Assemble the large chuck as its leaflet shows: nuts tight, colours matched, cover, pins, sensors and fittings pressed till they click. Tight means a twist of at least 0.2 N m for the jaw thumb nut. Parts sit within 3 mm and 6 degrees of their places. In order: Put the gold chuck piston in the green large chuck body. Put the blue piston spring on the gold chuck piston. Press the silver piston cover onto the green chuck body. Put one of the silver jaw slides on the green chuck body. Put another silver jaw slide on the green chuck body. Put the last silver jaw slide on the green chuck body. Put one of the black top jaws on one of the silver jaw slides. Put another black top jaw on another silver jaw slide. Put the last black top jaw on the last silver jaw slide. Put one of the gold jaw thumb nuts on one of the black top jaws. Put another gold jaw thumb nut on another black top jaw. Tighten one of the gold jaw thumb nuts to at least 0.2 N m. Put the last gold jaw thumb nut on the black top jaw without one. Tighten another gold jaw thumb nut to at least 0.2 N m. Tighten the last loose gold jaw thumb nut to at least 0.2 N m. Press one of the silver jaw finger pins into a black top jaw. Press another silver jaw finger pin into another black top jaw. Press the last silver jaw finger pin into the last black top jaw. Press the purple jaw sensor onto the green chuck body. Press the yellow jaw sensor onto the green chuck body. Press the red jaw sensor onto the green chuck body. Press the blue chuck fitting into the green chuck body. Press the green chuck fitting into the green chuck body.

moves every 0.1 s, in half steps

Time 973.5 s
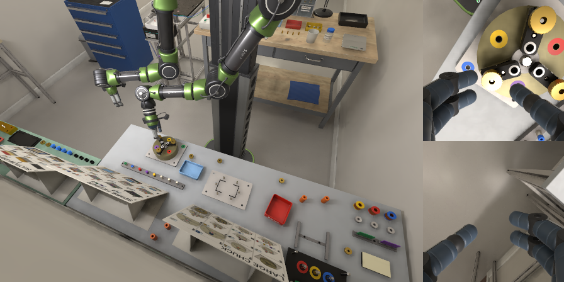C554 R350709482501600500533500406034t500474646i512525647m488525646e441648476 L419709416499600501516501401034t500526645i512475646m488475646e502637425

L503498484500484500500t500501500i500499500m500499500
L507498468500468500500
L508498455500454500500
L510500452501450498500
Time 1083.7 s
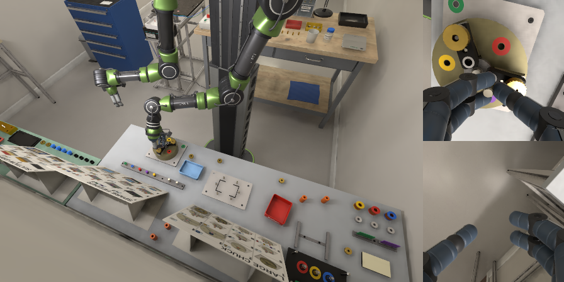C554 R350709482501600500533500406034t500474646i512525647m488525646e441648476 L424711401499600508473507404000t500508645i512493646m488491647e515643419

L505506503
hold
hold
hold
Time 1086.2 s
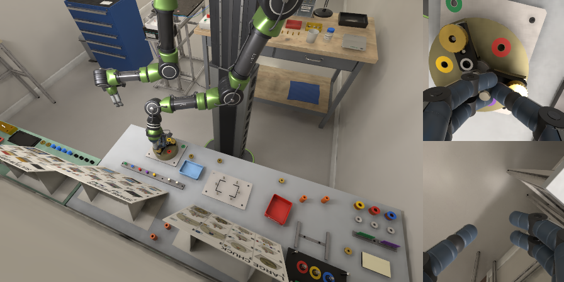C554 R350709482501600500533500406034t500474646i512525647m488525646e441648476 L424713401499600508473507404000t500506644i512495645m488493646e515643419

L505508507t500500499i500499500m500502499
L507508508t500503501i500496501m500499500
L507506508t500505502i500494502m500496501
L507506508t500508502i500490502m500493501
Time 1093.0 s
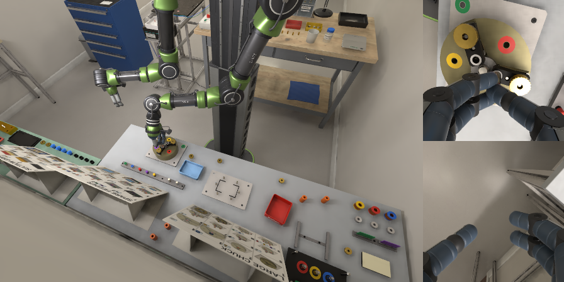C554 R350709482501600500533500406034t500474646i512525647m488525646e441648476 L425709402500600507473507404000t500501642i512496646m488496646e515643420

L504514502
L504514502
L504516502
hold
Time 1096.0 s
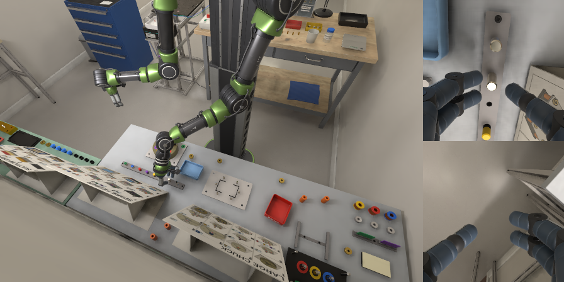C554 R350709482501600500533500406034t500474646i512525647m488525646e441648476 L436724358500600501462501408024t500521645i512480647m488480646e519644408

hold
L502504501t500496500i500504500m500503500
L503510499t500498500i500502500m500501500
L503516499t500495498i500504499m500504499
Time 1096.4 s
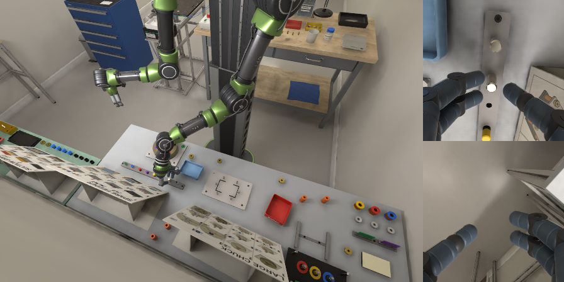C554 R350709482501600500533500406034t500474646i512525647m488525646e441648476 L436725358500600501462501408019t500519645i512482647m488482646e518644408

L503516499t500499500i500501500m500500501
Lt500497499i500503499m500502499
Lt500500501i500501500m500501500
L503500499500502500500t500499500i500501500
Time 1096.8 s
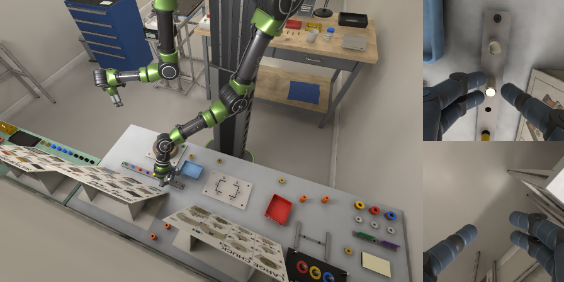C554 R350709482501600500533500406034t500474646i512525647m488525646e441648476 L436727358500600501462501408015t500517645i512484646m488484646e518643408

Lt500501501i500500501m500501501
Lt500499500i500501500m500501500
Lt500501500i500499500m500499500
Lm500500501
Li500499500
Lt500496500i500504500m500504500
Lt500497500m500506499
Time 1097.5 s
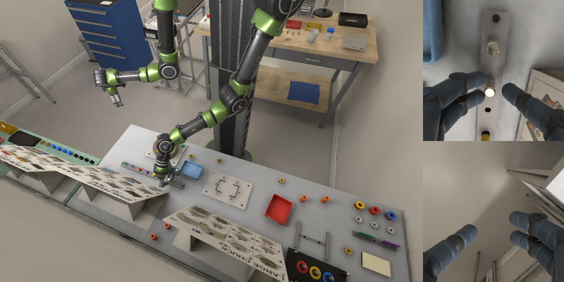C554 R350709482501600500533500406034t500474646i512525647m488525646e441648476 L436727357500600501461501408015t500517645i512484646m488484647e518643408

Lt500496500i500504500m500506499
Lt500496501i500504500m500505500
Li500504500m500504500
Lt500496500i500504500m500504500
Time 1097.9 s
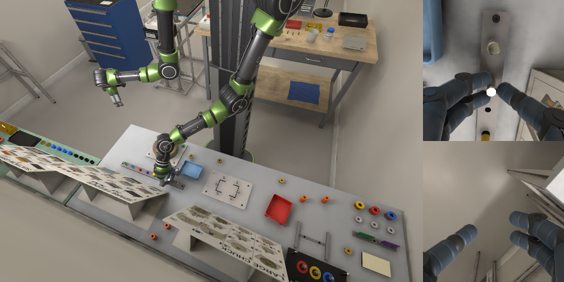C554 R350709482501600500533500406034t500474646i512525647m488525646e441648476 L436727357500600501461501408005t500512646i512490646m488490647e518643408

Lt500494500i500505500m500505500
Lt500499500i500505500m500500499
Lt500498499i500501499m500502499
Lt500496497i500502498m500503498
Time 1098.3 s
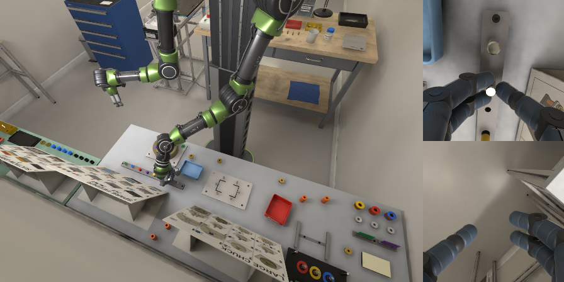C554 R350709482501600500533500406034t500474646i512525647m488525646e441648476 L436727357500600501461501408002t500511646i512492647m488491647e518643408

Lt500496498i500501499m500503499
Lt500496499i500503499m500504499
Lt500496499
hold
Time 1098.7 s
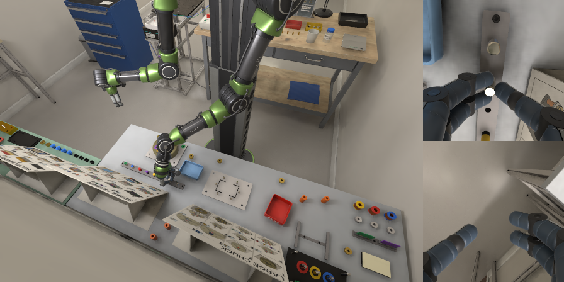C554 R350709482501600500533500406034t500474646i512525647m488525646e441648476 L436727357500600501461501408001t500510646i512492646m488492647e518643408

hold
L502494501
L504488502
L504482502
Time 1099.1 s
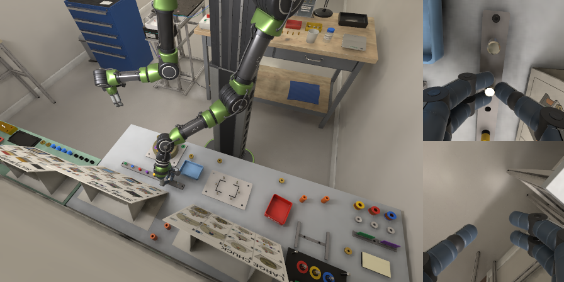C554 R350709482501600500533500406034t500474646i512525647m488525646e441648476 L436726357500600501461501408001t500510646i512492646m488492647e518643408

L504480502
L502472501
L503464504
L500456518
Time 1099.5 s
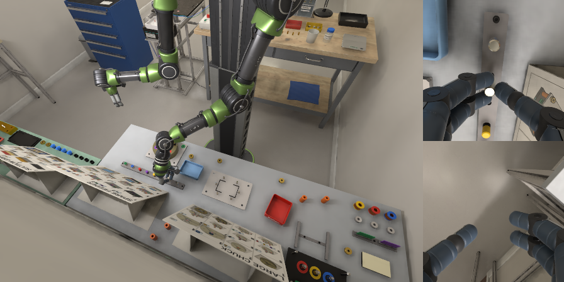C554 R350709482501600500533500406034t500474646i512525647m488525646e441648476 L436722358500600501461501408001t500510646i512492646m488492647e519644408

L501454536
L499452548
L497450554500498500500
L496454564501492498500
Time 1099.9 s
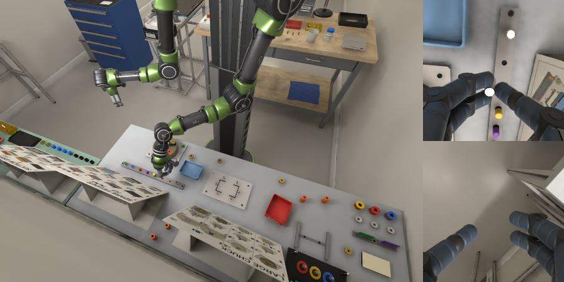C554 R350709482501600500533500406034t500474646i512525647m488525646e441648476 L436714364500600500461500408001t500509646i512492646m488492647e522645412

L494460573503486499500
L493464581503482499500
L492466582503480499500
L492466582503480499500
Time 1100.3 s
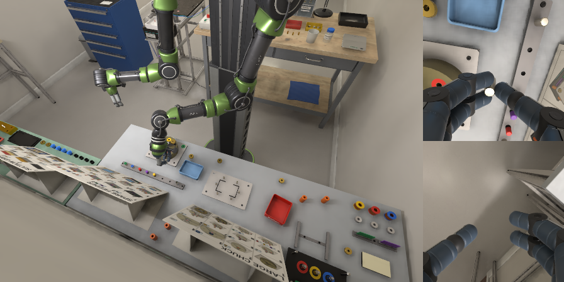C554 R350709482501600500533500406034t500474646i512525647m488525646e441648476 L434708377500600501469501405001t500509646i512492646m488492647e523645415

L494468582503480499500
L495476575503486499500
L496486569
L496494564
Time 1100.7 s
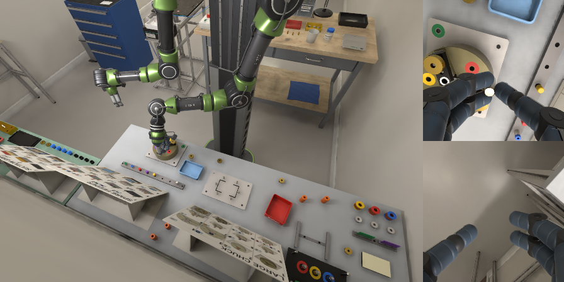C554 R350709482501600500533500406034t500474646i512525647m488525646e441648476 L433704389500600502478502402001t500509645i512492646m488492647e522645418

L496496564
L498498565
L497500563
L498502550
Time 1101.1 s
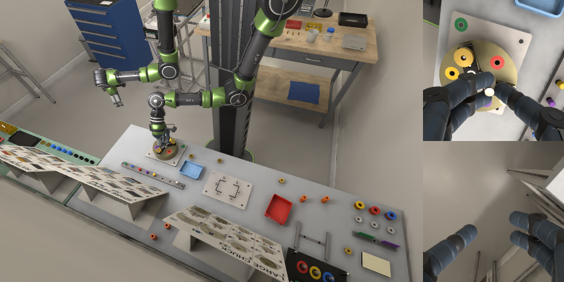C554 R350709482501600500533500406034t500474646i512525647m488525646e441648476 L432704400501600503478503402001t500509645i512492646m488492647e522645420

L500504538
L500506529
L500506524
L500504518
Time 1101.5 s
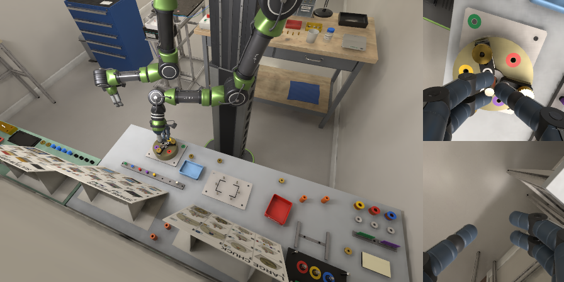C554 R350709482501600500533500406034t500474646i512525647m488525646e441648476 L431705406501600503478503402001t500509645i512492646m488492647e521645421

hold
hold
hold
hold
L503502499
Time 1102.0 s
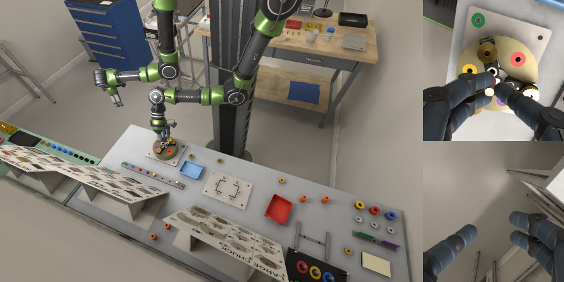C554 R350709482501600500533500406034t500474646i512525647m488525646e441648476 L431705407501600503478503402001t500509645i512492646m488492647e521645421

L503506499
L503510499
L502510501
L502510501
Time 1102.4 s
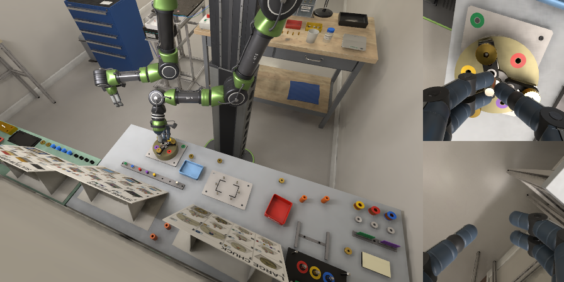C554 R350709482501600500533500406034t500474646i512525647m488525646e441648476 L431707407501600503478503402001t500509645i512492646m488492647e521645421

L502510501
L502510501
L502510501
hold
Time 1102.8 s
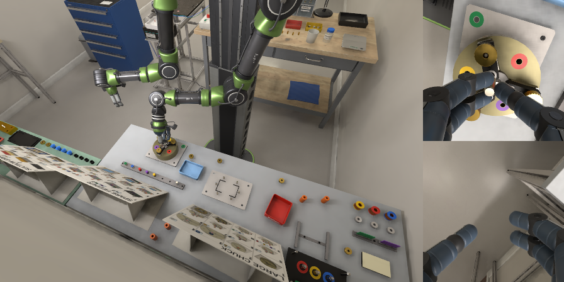C554 R350709482501600500533500406034t500474646i512525647m488525646e441648476 L431709407501600503478503402001t500509645i512492646m488492647e520645421

hold
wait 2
L504498500
L506500501
hold
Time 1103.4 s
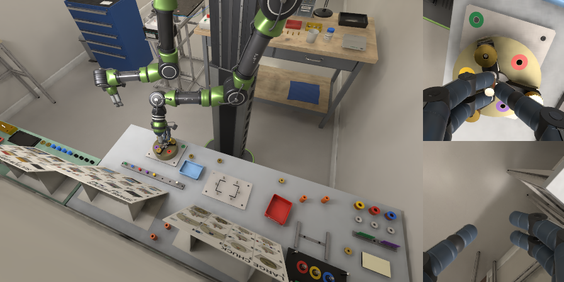C554 R350709482501600500533500406034t500474646i512525647m488525646e441648476 L431709407501600503478503402001t500509645i512492646m488492647e521645421

L504502500
L504502502
hold
L502502501
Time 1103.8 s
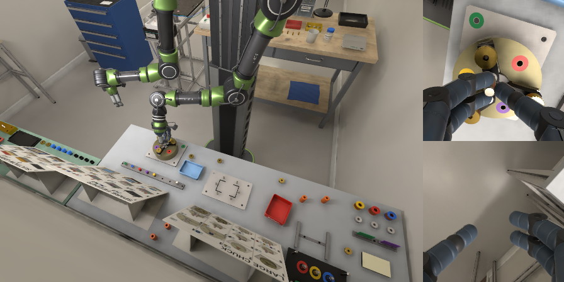C554 R350709482501600500533500406034t500474646i512525647m488525646e441648476 L431710407501600503478503402001t500509645i512492646m488492647e521645421

L502502501
L502502501
L504504502
hold
